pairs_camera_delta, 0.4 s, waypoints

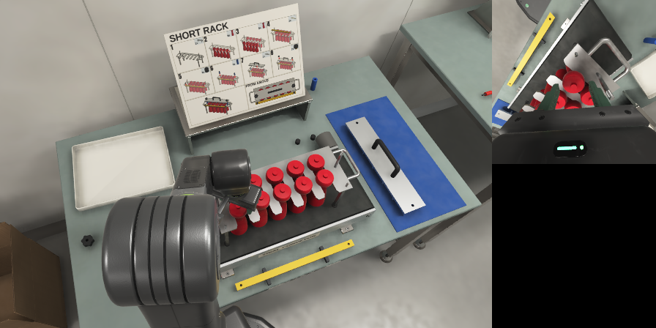R -21 103 904, 2 41 91, -93 -33 17, 58. Base. Camera 1082, 1 -50 -87

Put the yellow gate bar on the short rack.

position x=+32 y=-9 z=-43 rotation rx=-1.1 ry=+3.1 rz=+6.3
